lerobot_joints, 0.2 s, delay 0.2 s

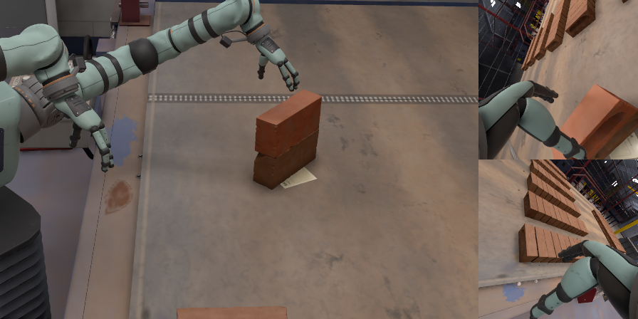R joints 154 35 -91 87 -106 99 -127, 460 84 389, 0 0 -100, 100 0 0, 81, tips 13 -10 103, 18 89 104, 3 89 105. L joints -10 90 58 64 115 -98 -3, 387 731 279, 4 20 -98, -100 -3 -4, 81, tips 13 11 103, 18 -89 104, 3 -90 105. Torso joints 154. Camera 1376 -595 1111, -54 65 -54, 75 66 4
{"right_j1.pos": 153.7, "right_j2.pos": 34.6, "right_j3.pos": -91.4, "right_j4.pos": 87.4, "right_j5.pos": -105.9, "right_j6.pos": 99.0, "right_j7.pos": -127.0, "right_grip.pos": 100, "right_thumb_x.pos": 12.6, "right_thumb_y.pos": -10.2, "right_thumb_z.pos": 103.3, "right_index_x.pos": 17.8, "right_index_y.pos": 89.0, "right_index_z.pos": 104.3, "right_middle_x.pos": 3.4, "right_middle_y.pos": 89.5, "right_middle_z.pos": 105.3, "left_j1.pos": -9.9, "left_j2.pos": 89.6, "left_j3.pos": 58.4, "left_j4.pos": 63.9, "left_j5.pos": 114.8, "left_j6.pos": -98.0, "left_j7.pos": -2.9, "left_grip.pos": 100, "left_thumb_x.pos": 12.6, "left_thumb_y.pos": 11.0, "left_thumb_z.pos": 102.8, "left_index_x.pos": 17.8, "left_index_y.pos": -89.1, "left_index_z.pos": 104.2, "left_middle_x.pos": 3.0, "left_middle_y.pos": -89.9, "left_middle_z.pos": 105.5, "t1.pos": 154.3}

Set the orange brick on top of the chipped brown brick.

{"right_j1.pos": 153.7, "right_j2.pos": 34.6, "right_j3.pos": -91.4, "right_j4.pos": 87.3, "right_j5.pos": -105.9, "right_j6.pos": 99.0, "right_j7.pos": -127.0, "right_grip.pos": 100, "right_thumb_x.pos": 12.6, "right_thumb_y.pos": -10.2, "right_thumb_z.pos": 103.3, "right_index_x.pos": 17.8, "right_index_y.pos": 89.0, "right_index_z.pos": 104.3, "right_middle_x.pos": 3.4, "right_middle_y.pos": 89.4, "right_middle_z.pos": 105.3, "left_j1.pos": -13.6, "left_j2.pos": 88.1, "left_j3.pos": 66.9, "left_j4.pos": 70.8, "left_j5.pos": 116.5, "left_j6.pos": -105.7, "left_j7.pos": 5.3, "left_grip.pos": 100, "left_thumb_x.pos": 13.2, "left_thumb_y.pos": 11.1, "left_thumb_z.pos": 102.7, "left_index_x.pos": 18.1, "left_index_y.pos": -89.4, "left_index_z.pos": 104.0, "left_middle_x.pos": 3.1, "left_middle_y.pos": -90.0, "left_middle_z.pos": 105.5, "t1.pos": 154.3}
